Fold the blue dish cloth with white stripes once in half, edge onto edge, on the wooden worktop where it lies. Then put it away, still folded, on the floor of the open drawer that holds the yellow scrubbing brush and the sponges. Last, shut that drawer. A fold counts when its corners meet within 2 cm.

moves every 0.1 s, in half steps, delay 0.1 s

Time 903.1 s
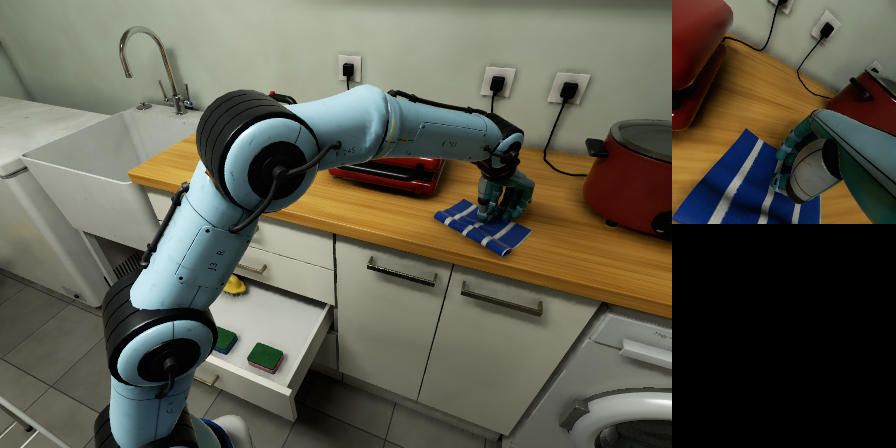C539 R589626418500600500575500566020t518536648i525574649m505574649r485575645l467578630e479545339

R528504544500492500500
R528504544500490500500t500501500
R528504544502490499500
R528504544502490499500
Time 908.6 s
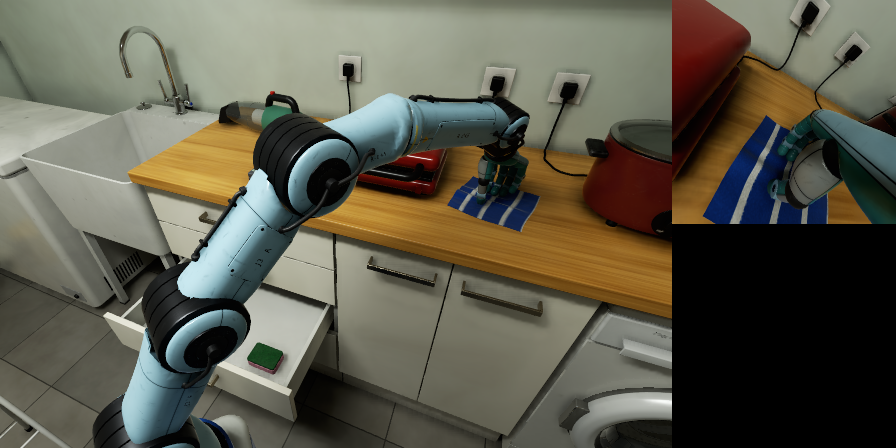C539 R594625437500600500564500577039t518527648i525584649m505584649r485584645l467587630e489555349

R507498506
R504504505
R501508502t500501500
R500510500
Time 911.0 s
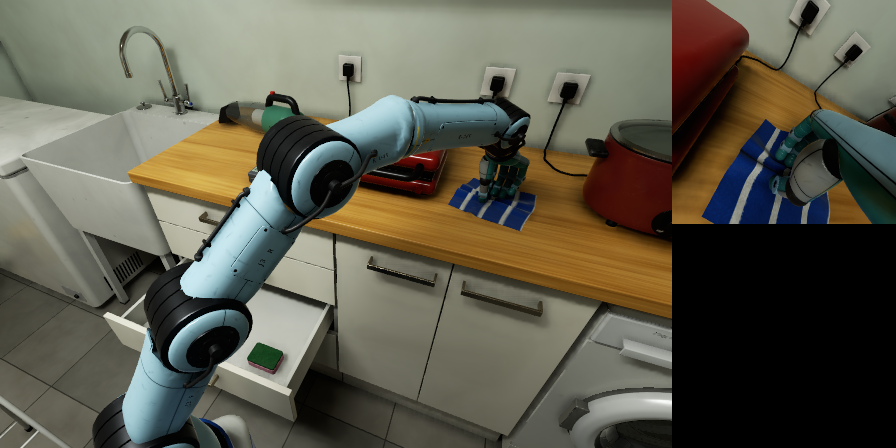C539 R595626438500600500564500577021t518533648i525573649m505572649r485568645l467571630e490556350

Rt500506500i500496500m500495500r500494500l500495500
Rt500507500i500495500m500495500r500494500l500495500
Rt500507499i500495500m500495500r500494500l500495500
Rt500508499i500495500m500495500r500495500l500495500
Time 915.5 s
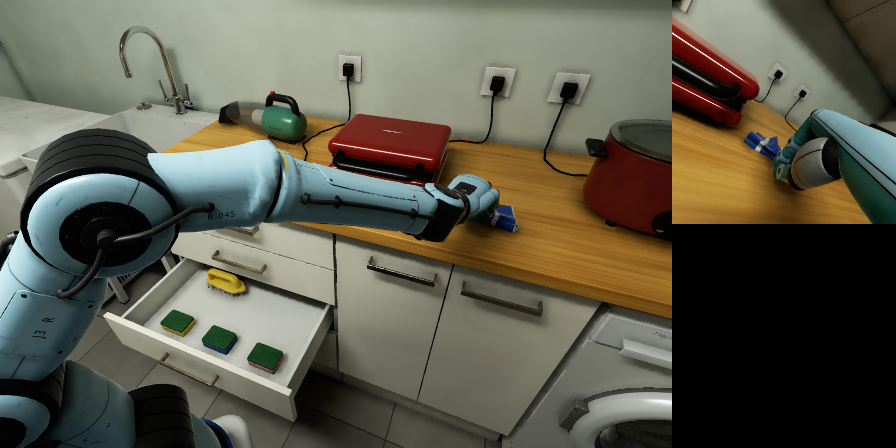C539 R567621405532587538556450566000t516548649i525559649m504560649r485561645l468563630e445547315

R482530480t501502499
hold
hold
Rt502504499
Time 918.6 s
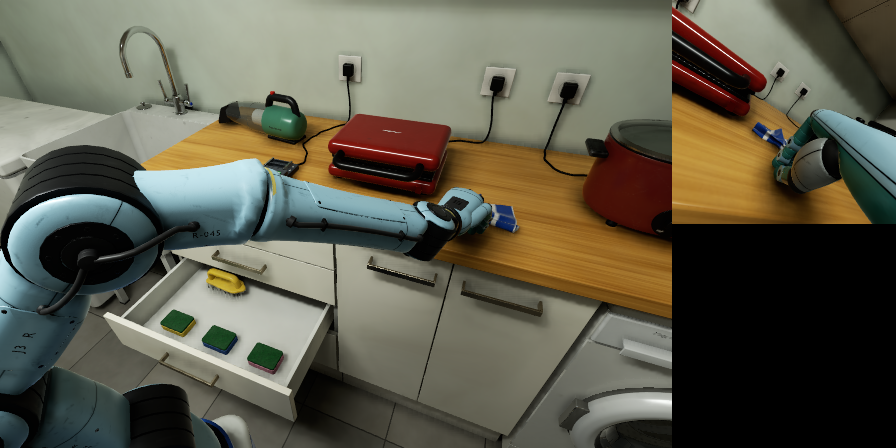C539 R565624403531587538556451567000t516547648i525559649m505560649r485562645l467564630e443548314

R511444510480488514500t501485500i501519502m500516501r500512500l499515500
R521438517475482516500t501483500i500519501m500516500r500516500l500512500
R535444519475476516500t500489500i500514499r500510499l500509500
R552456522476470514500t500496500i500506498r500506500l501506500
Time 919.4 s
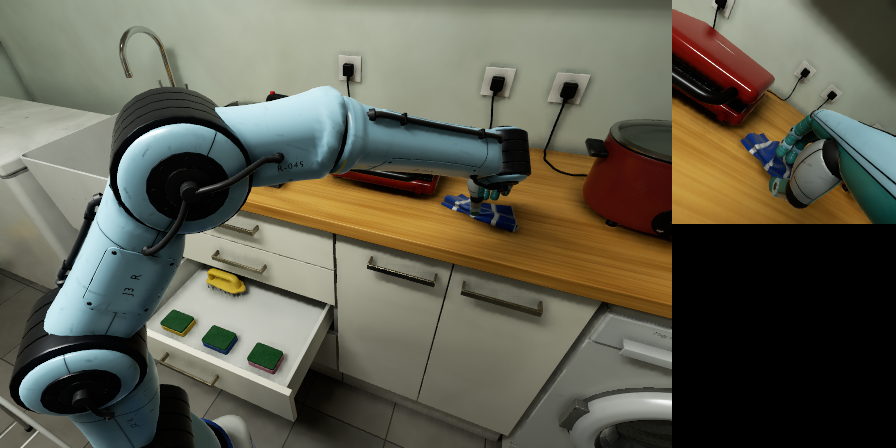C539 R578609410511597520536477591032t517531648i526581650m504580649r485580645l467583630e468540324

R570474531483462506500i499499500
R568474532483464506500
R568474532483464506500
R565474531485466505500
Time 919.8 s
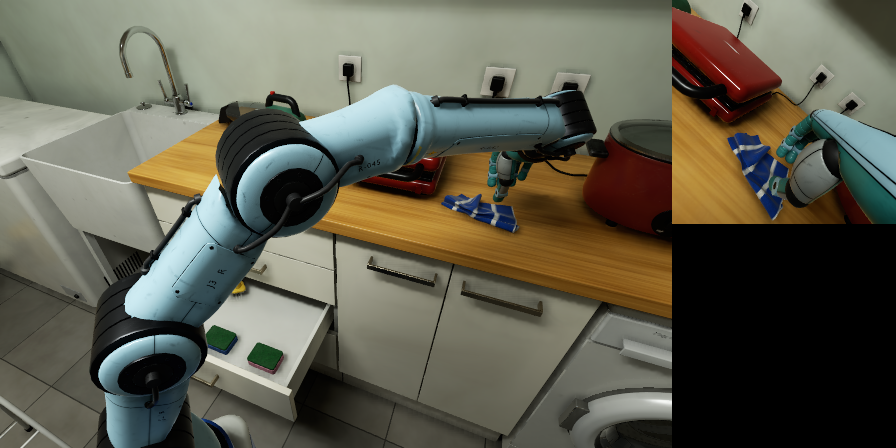C539 R590605415504599511515488598030t518531648i525580650m504580649r485580645l467583630e488550333

R562478528485468505500
R551480524486472504500
R540486519490478502500
R532488516493482503500e589614544
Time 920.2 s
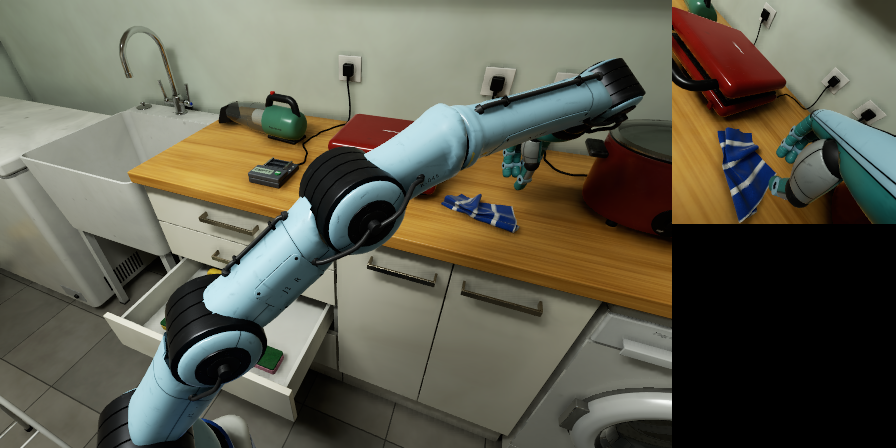C539 R599601419501600503498497600030t518532648i525580650m504580649r485580645l467583630e507567342

R526490512495486503500
R515496508495490503500
hold
hold
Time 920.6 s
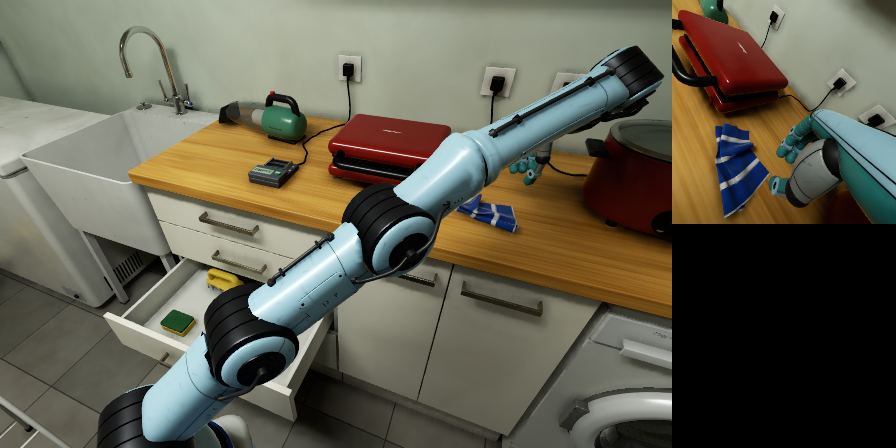C539 R602600420500600500491500600030t518532648i525580650m504580649r485580645l467583630e517582347

hold
hold
R492508506505486496500t500498501i500502500m500502500r500503500l500502500
R482518513508472489500t500494501i500506500m500506500r500506500l500506500
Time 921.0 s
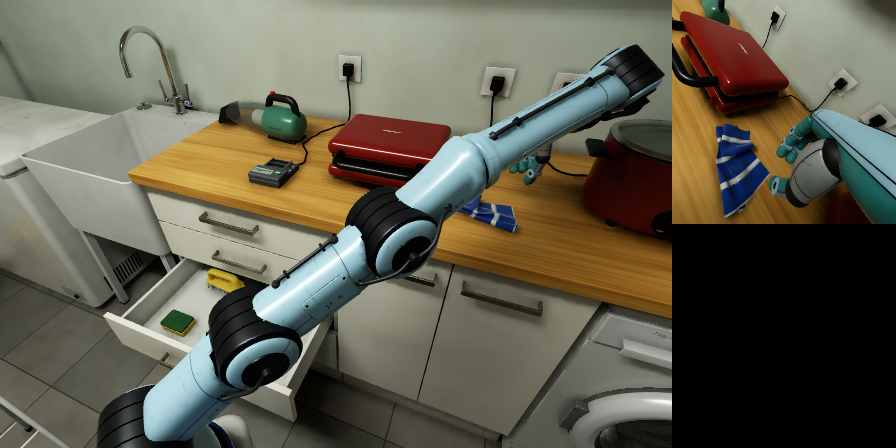C539 R602600420500600500489500599031t518531648i525580650m504580649r485581645l467583630e517582348

R474526519510460484500t500491500i500509500m500509500r500509500l500509500
R472526520510458484500t500490500i500510500m500510500r500510500l500510500
R472528520510456484500
R474528519511456486500t500496500
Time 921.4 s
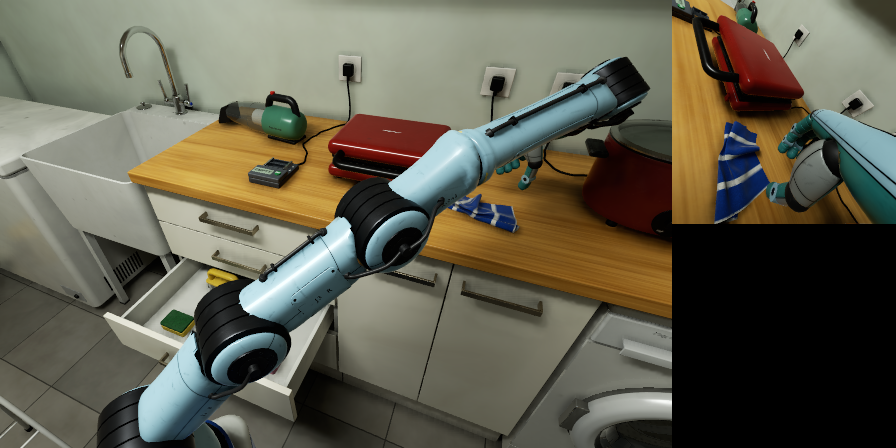C539 R598605424508599507466496594053t518520648i525591650m504592649r485592645l467595630e513578347

R472528520512456483500
R474530519510458484500
R474528519510458484500
R475528518511456486500
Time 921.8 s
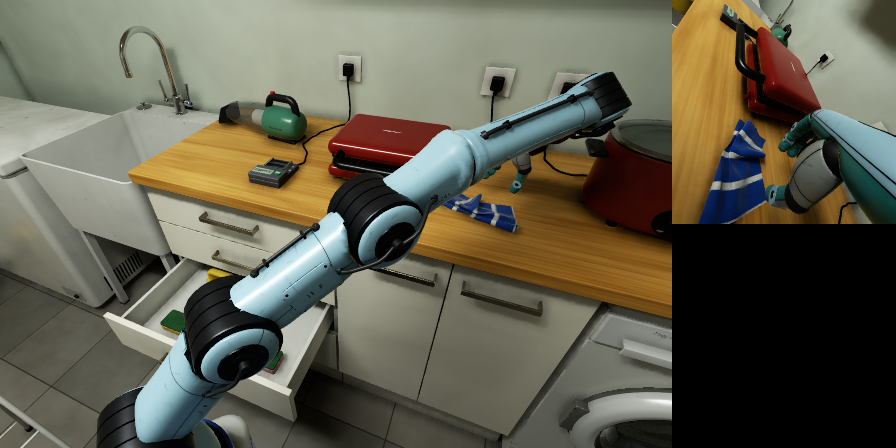C539 R594610428515597517442495581055t518519648i525592650m504592649r485593645l467595630e511576348

R474530519511456486500
R474532519511458486500
R480540514508468489500
R489550510506480493500
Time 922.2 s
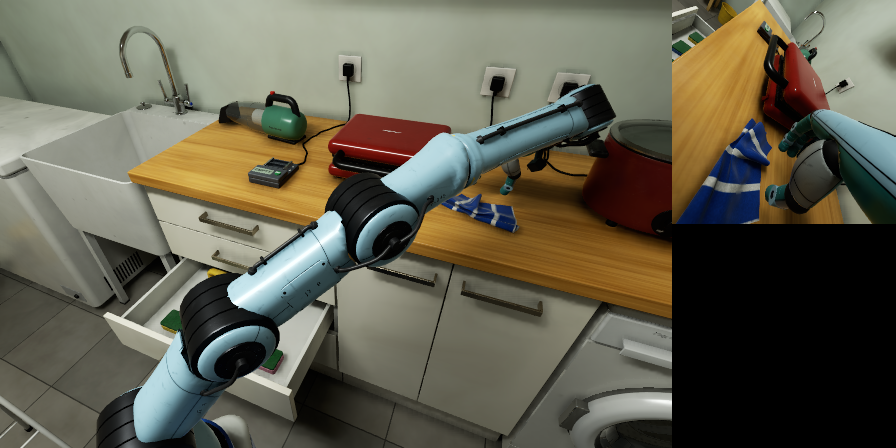C539 R590615431518595527424496564055t518519648i525592650m504592649r485593645l467595630e510577349

R495554504
R496548502
R497530499
hold
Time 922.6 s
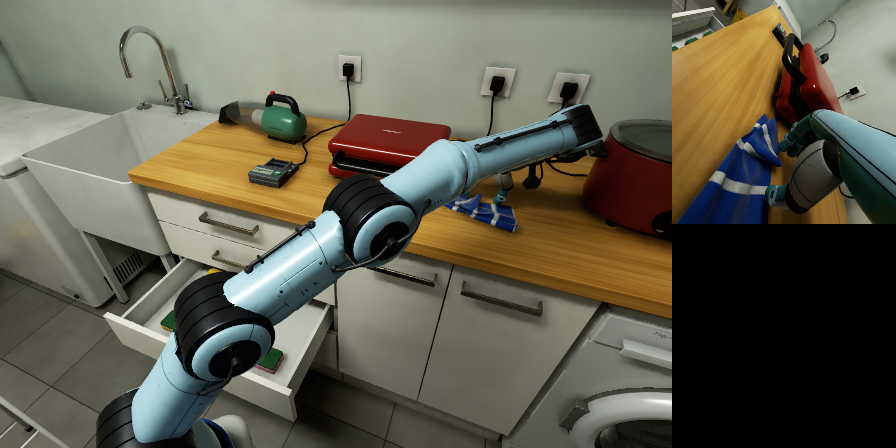C539 R589623432518594529421497561055t518519648i525592650m504592649r485593645l467595630e509578349

R500504500
hold
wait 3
R499504498
R498508496500498500500
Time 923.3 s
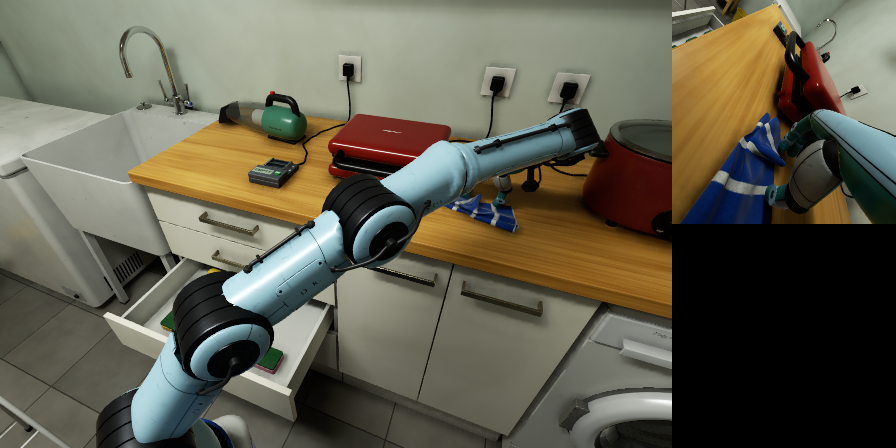C539 R589624432518594529421497561055t518519648i525592650m504592649r485593645l467595630e509578349

R498510496
R499510498
R500510500
R500514500
R500500500
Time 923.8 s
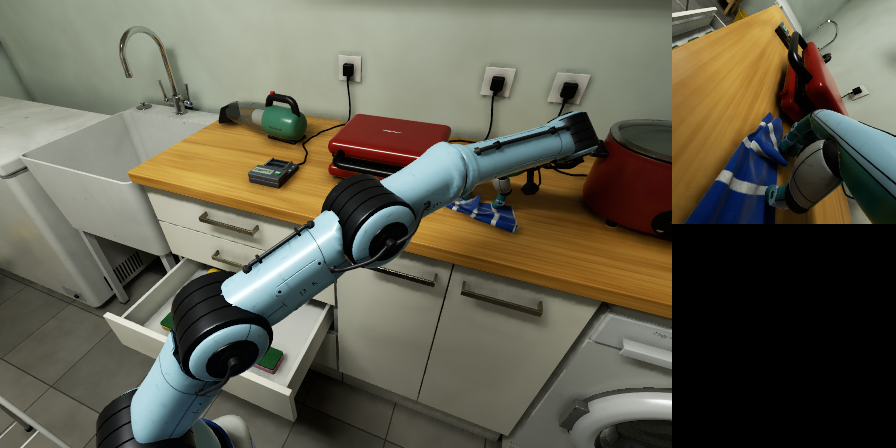C539 R589625432518594529421497561055t517519648i525592650m504592649r485593645l467595630e509578349

hold
Rt501500500i501501500
Ri501501499
Rt501500499
hold
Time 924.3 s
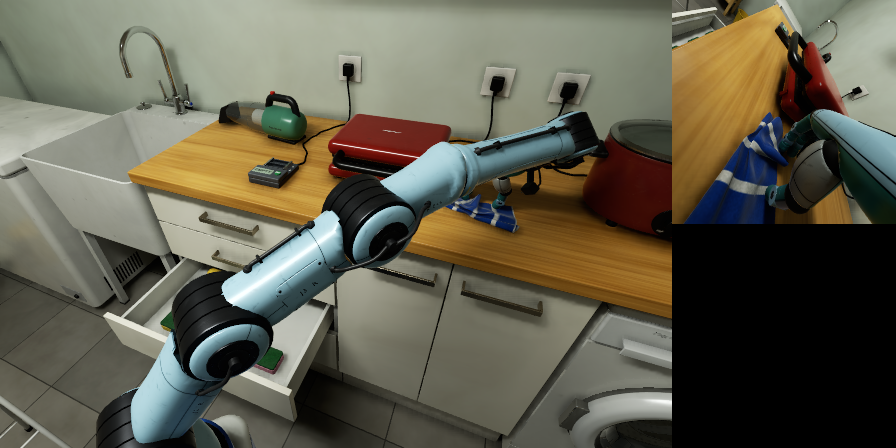C539 R589625432518594529421497561056t517519648i525593649m504592649r485593645l467595630e509578349

R501500502500502500500t501497500i500503501m500503500r500503500l500503500
R504500503500504500500t501492500i499506501m500507500r500507500l500506500
R507500506t500490500i499510500m500509499r500510500l501506500
R508502507500506500500t500489500i500513499m500510499r500511500l500510499
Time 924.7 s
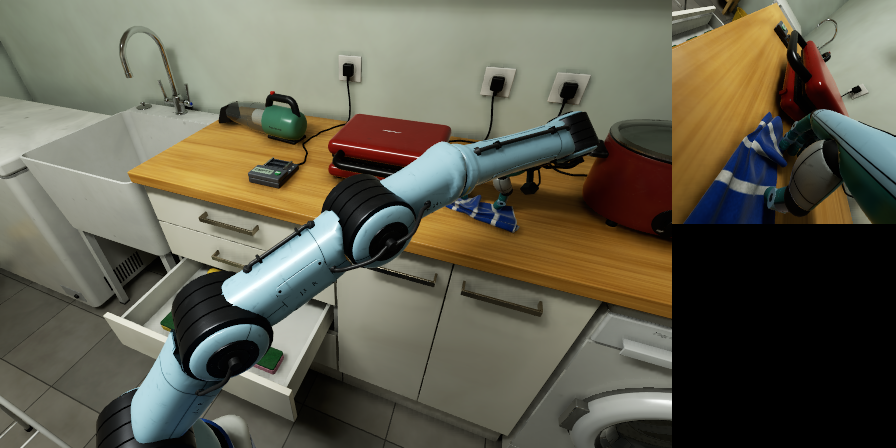C539 R589625432518594529422497562069t518512648i525599649m504599649r485600645l467601630e509578349

R508502507499506498500t500487500i500512499m500511500r500510500l500510498
R507502506499508498500t500484500i500509500m500511501r500510500l499510497
R507502506500506500500t500484499i500507500m500509500r500509499l500507497
R507500506500506500500t500489499l500505498
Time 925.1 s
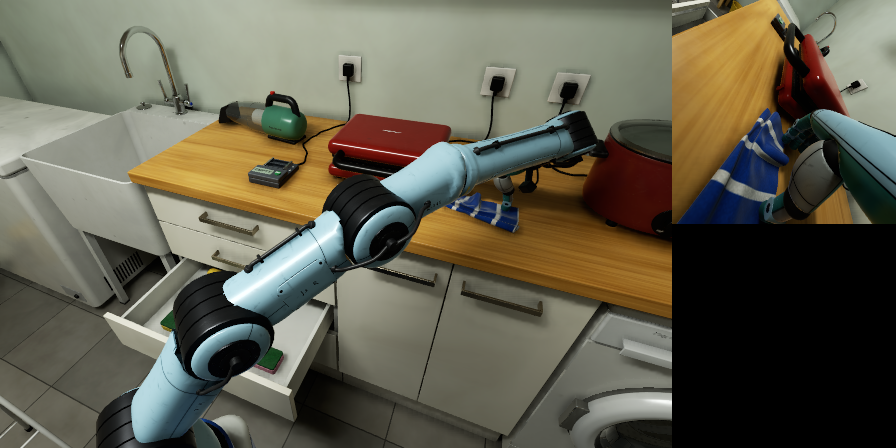C539 R591626433520594527424497565101t518494648i525613649m504613649r485613645l467613627e509578350

R510500506500506500500t500499500i500502500
R507502506500506500500t500505501
R507504506500506500500t500506501
R507502506500506500500
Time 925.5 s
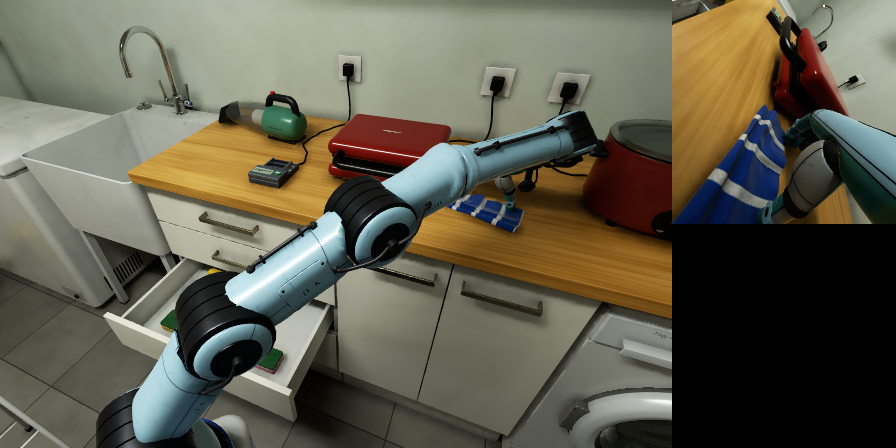C539 R592626434521594527426497568104t517493648i525616649m504615649r485616644l467616626e510579350

R508504507499506498500t501504500
R508504507499506498500
R508504507500506500500t501503501i500499501
R507504506500506500500
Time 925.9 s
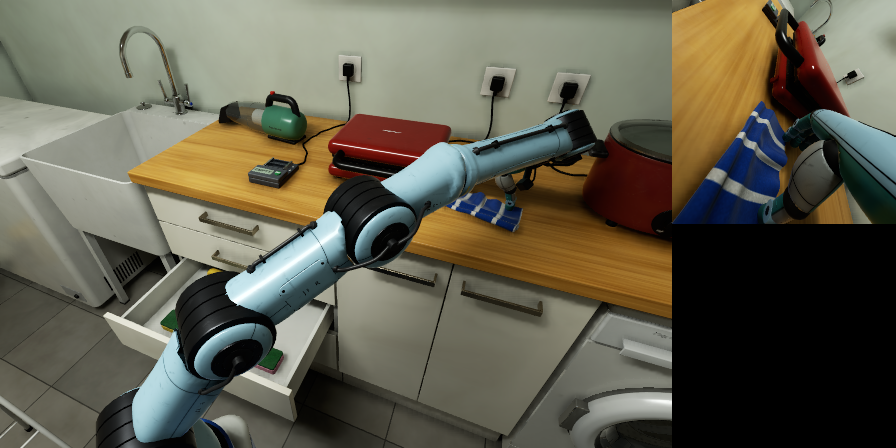C539 R593626435522594525429498570101t518496648i525616649m504615649r485616644l467616626e510579351

R510504506500506500500
R508504507500506500500t500501500
R507504506500506500500
hold
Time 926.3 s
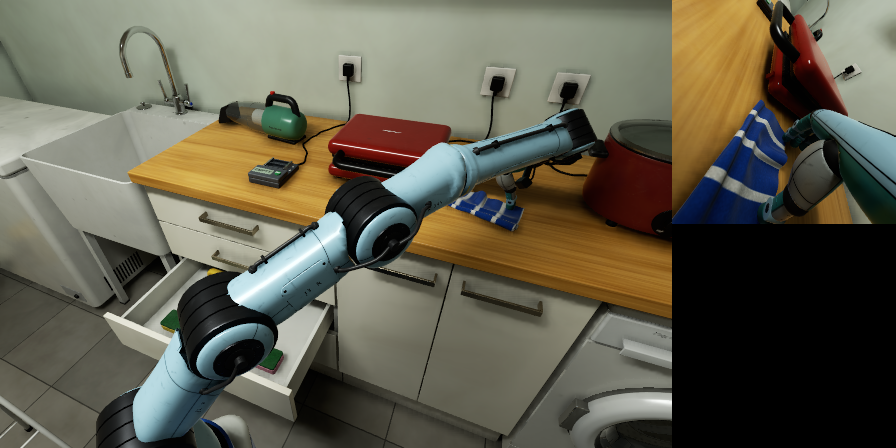C539 R595626436523594525432498573100t518497648i525616650m504615649r485616644l467616626e510580351

hold
Rt499500500
hold
Rt499499500
Rt500497500i501500499m500502500r500502500l500501499
R497504495t500495500i501504500m500505501r500504500l500503498
R494504492t501495500m500504500
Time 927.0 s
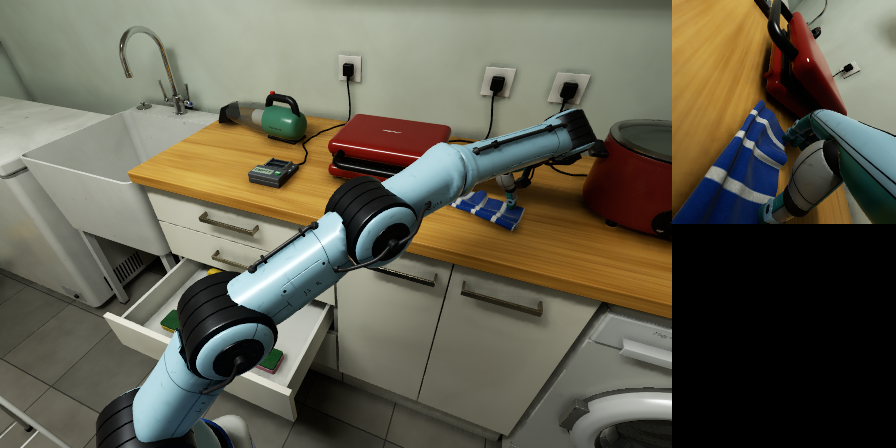C539 R595626437523594525432498573103t517495648i525616649m504616649r485617644l467616626e510580351

R490504487i500504500
R487504486l500501500
R486504484
R487504482i501500500l500499501
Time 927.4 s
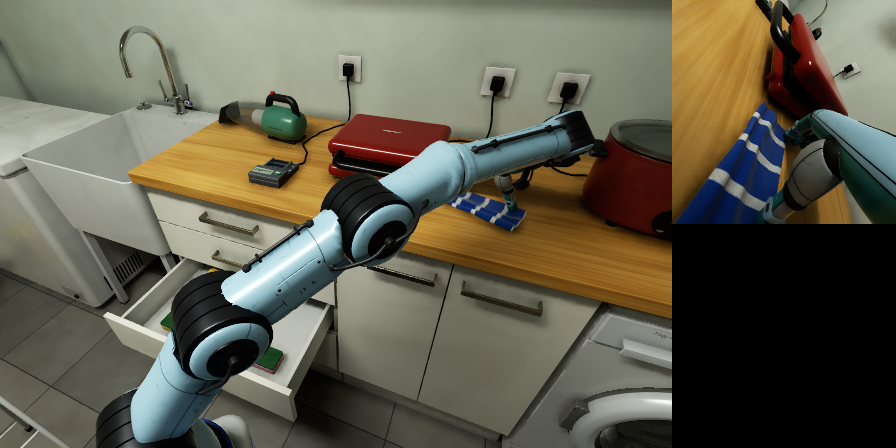C539 R593626435523594525432498573111t517491648i524621649m504619649r485620644l467620624e508576349

R487504482l500499500
R488504484t502500500
R486504484i501499500
R486504484t503500500l500499501
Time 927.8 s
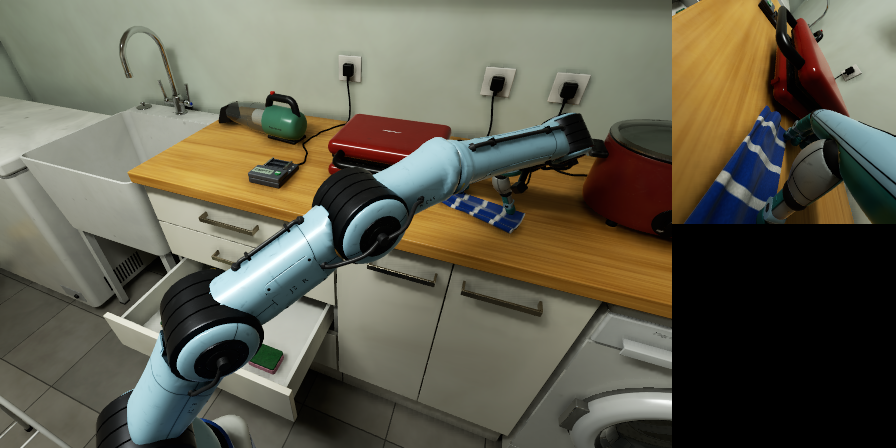C539 R591626432524594525432498574111t517491648i524621649m504619649r485620644l467619624e505573347

R485504483
R486504484i502498500l500500501
R490504489l500501499
Rt502501500
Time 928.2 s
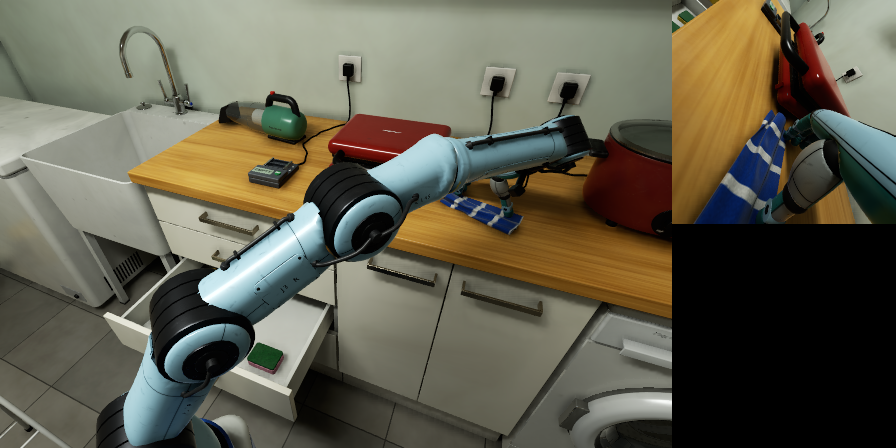C539 R589626429524594525432498573111t518491648i525620649m504619649r485620644l467618625e503570345

Ri501499501
hold
hold
hold
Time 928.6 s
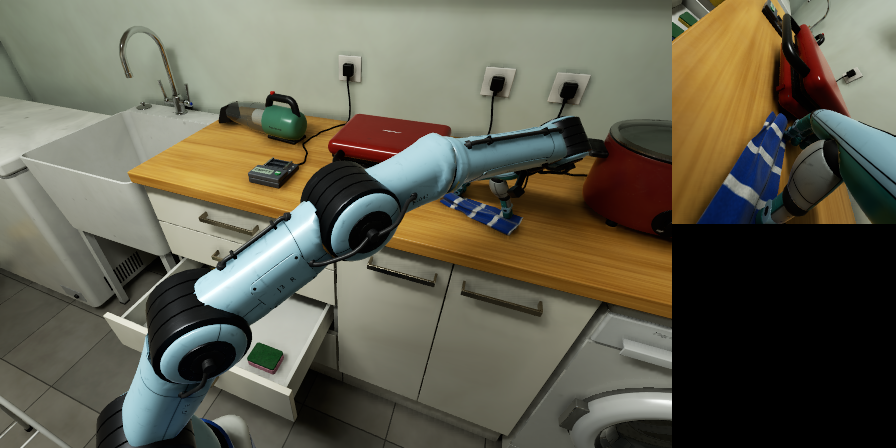C539 R589626429523594525432498574110t518491648i525620649m504619649r485620644l468615626e503570345

R501494502t500505500i500496500m501496500r500495500l500496502
R502484504t500509500i500493500m501492500r500492500l500493503
R504472503t500511500i500490500m500490500r500490500l500491503
R507462501t499510500i500490500m500490500r500490500l500490502
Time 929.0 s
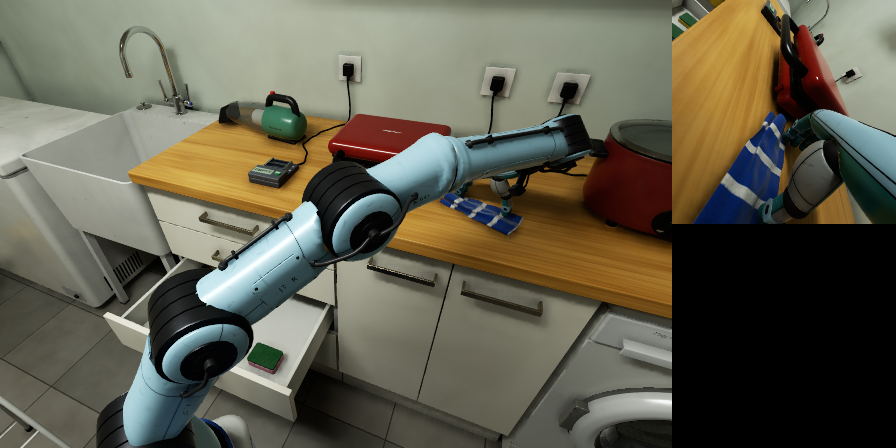C539 R589624429523594524432498573093t518500648i525612649m505611649r485612644l468608629e503570345

R518464487500504500500t499510500i500490500m500490500r500490500
R534466473497508499500t500511500i500490500m500489500r500489500l499495500
R550470452496512500500t500510500i500490500m500490500r500494500l500496500
R562478440496514500500t500504500i500496500m500495500r500495500l500497500
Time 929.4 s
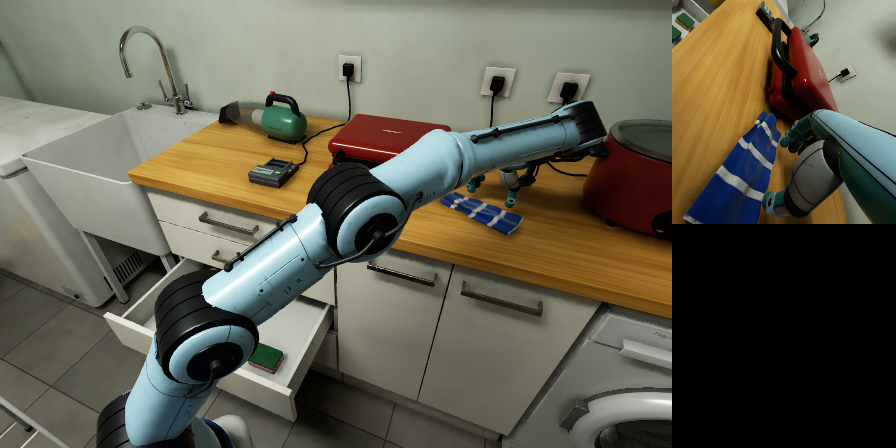C539 R594618425524594522435499576067t518513648i525599649m505598649r485599644l467599630e506571344

R567484435496514502500t500499500i500500499m500500501r500496500
R559486441496514502500t500505500i500497500m500499500
R549490453496512502500t500501500i500498500r500499500
R537492465t500501500
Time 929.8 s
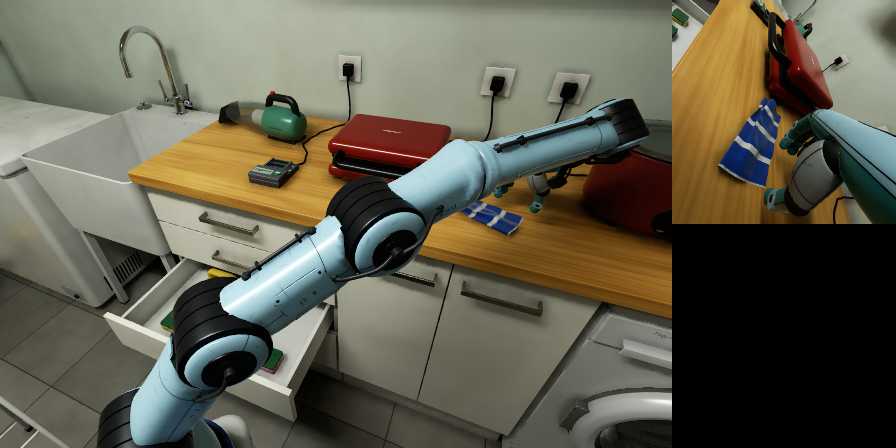C539 R604615415525595518441500581061t518517648i525595649m505596649r485595644l467598630e512575341

R523496478t500507500i500496500m500497500
R511498490499502498500t500501500i500499500m500499500
hold
hold
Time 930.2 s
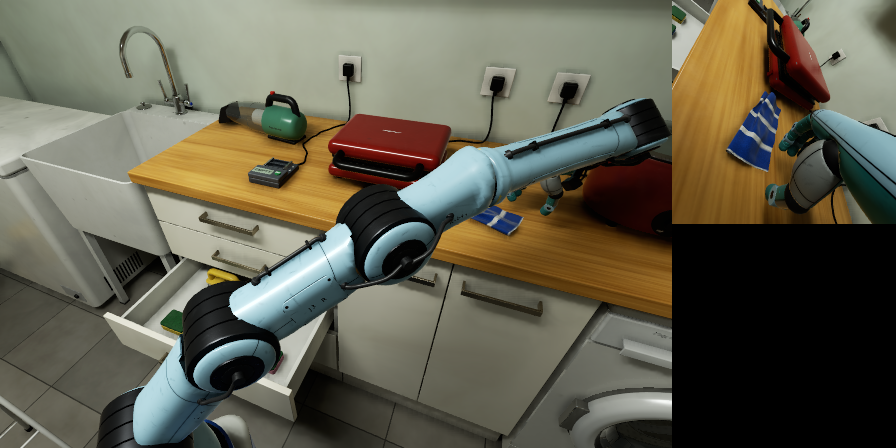C539 R607615412526595517443500582058t518518648i525594649m505594649r485595644l467598630e514576340

hold
hold
R480500518497498504500t500501500i500498500m500499500r500498500l500499500
R459502539497496508500t500505500i500495500m500495500r500495500l500496500
R435504564494492512500i500495500l500496500
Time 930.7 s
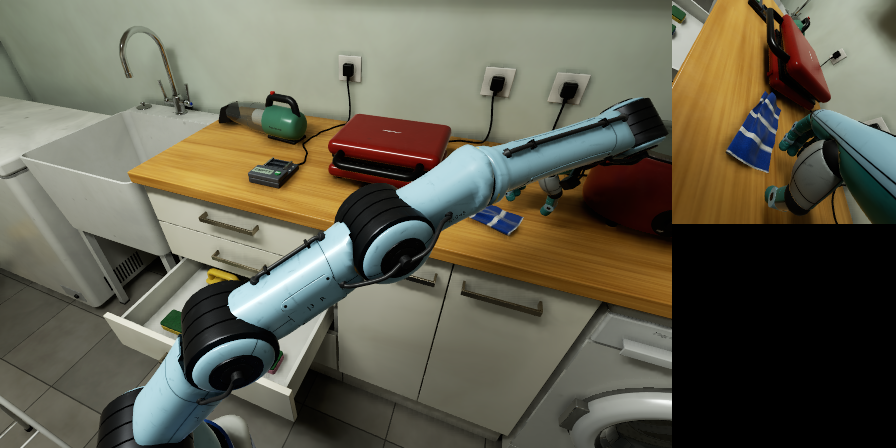C539 R604615415524596517442500582055t518519648i525592649m505593649r485593644l467596630e513576341

R424506573493492514500t500504500i500496500m500496500r500496500l500496500
R419506578492490515500t500503500m500499500l500497500
R422508574493492514500t500499500m500499500r500499500l500499500
R441520552494494510500t500501500i500499500r500499500l500499500
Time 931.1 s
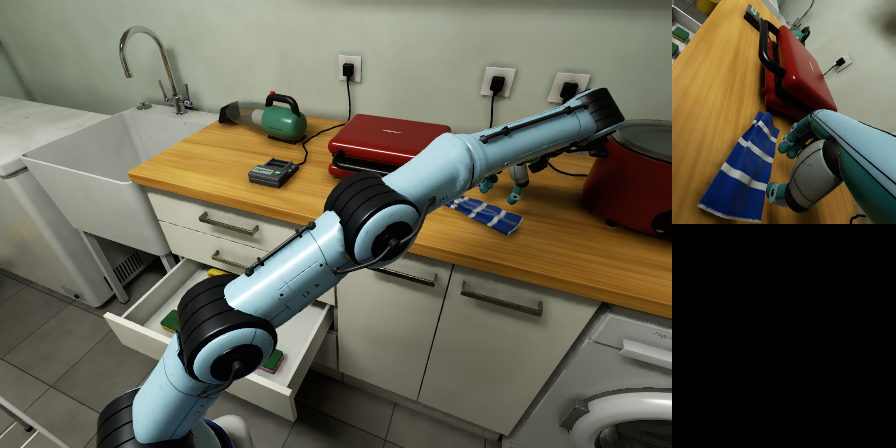C539 R591616427515598513438499578048t518523648i525588649m505589649r485589644l467592630e509576349

R460534528496496506500t500506500i500496500m500498500
R478542506t500501500i500499500m499500500
R488538497i500501500m499500500
R494526496
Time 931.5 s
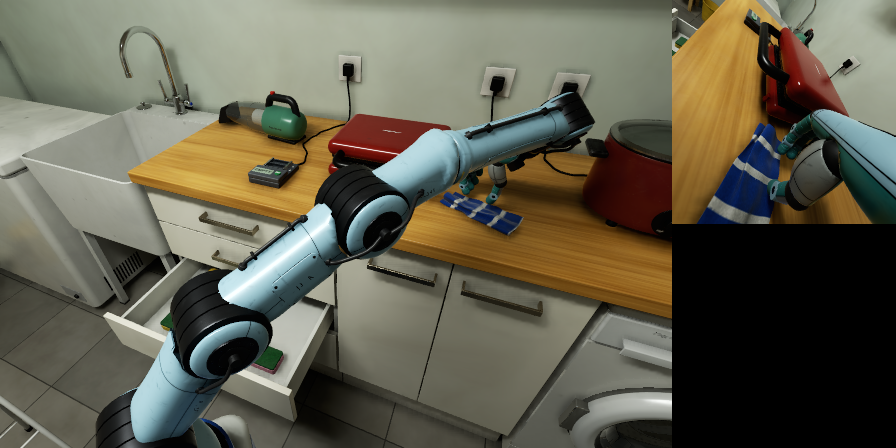C539 R586623431513599512437499577045t518524648i525587649m504588649r485589644l467591630e506574350

R496512497m501500500
Ri500501500
hold
hold
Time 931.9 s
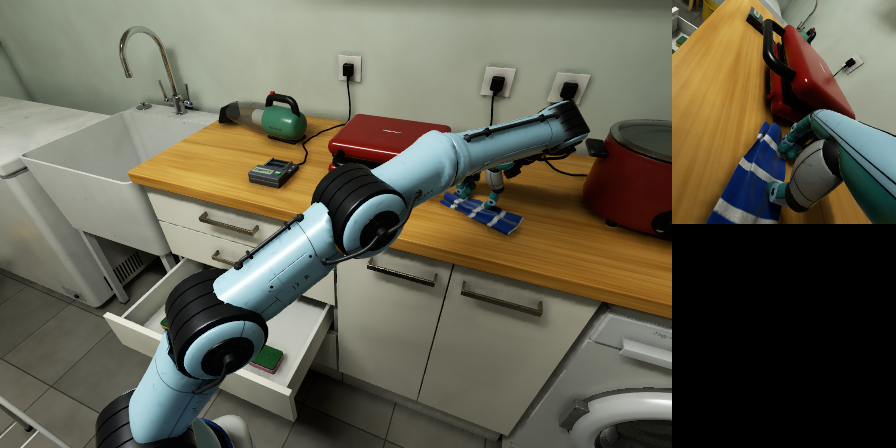C539 R585624430512598512437499577047t518524648i525588649m505588649r485589644l467591630e506574350

hold
R500502500
R500506500
R500510500
R500510500
R500510500
